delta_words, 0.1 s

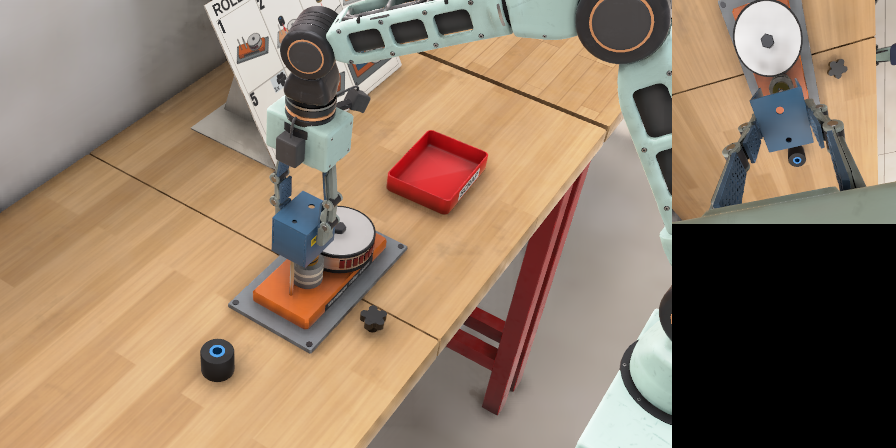R 12 867 954, 0 100 0, 83 0 -56, 57. Base. Camera 1890, 4 67 74, 100 -7 0

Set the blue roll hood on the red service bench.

R up 11 tipaway 0 close 10
